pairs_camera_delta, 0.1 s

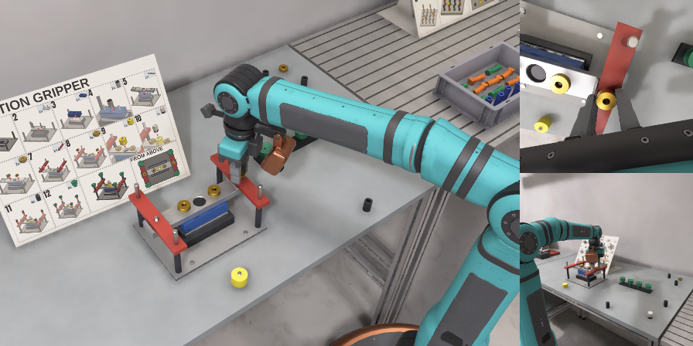R -45 -1 1279, -4 70 72, 39 -65 65, 27. Base. Camera 1031, 4 -70 -72

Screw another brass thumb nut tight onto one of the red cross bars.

position x=+0 y=+0 z=+0 rotation rx=+0.1 ry=+0.1 rz=+0.6 grip=+11
